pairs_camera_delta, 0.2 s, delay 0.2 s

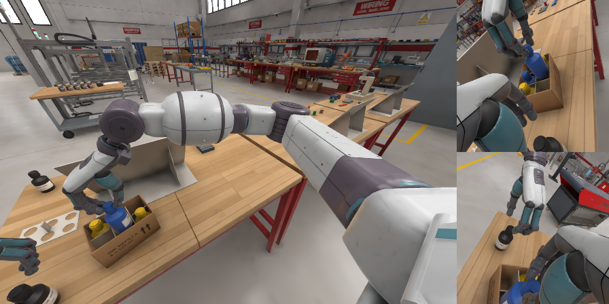R -334 146 422, 0 82 57, -93 21 -31, 21, tips 22 37 153, 30 78 154, 6 78 154. L -471 282 317, 0 82 57, -34 53 -77, 53, tips 21 -21 153, 30 -95 154, 5 -95 154. Base. Head -34 34. Camera 1412, 0 -82 -57

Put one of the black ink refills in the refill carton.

R: position x=+0 y=+12 z=+8 rotation rx=+0.0 ry=+0.0 rz=+0.1 grip=-15 thumb thumb_x=+1 thumb_y=+15 thumb_z=-4 index index_x=-1 index_y=-10 index_z=-3 middle middle_x=+0 middle_y=-6 middle_z=-2 | L: position x=+0 y=+0 z=+0 grip=-1 thumb thumb_x=+0 thumb_y=+0 thumb_z=+0 index index_x=+0 index_y=+0 index_z=+0 middle middle_x=+0 middle_y=+0 middle_z=+0 | base forward=+0 left=+0 turn_left=+0.0
